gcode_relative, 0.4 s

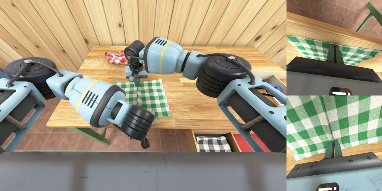R 588 35 814, 2 0 -100, -4 100 0, 5. L 385 16 817, 46 1 -89, -3 100 0, 3. Base. Head 0 55. Camera 203 0 1246, 57 0 -82, 0 -100 0

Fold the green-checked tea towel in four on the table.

T1 G91 G1 X-0.1 Y-0.8 Z0.1 A-0.1 B-0.1 C0.0 S1.8
T2 G91 G1 X0.1 Y0.2 Z-1.0 A-0.1 B0.3 C0.0 S0.0
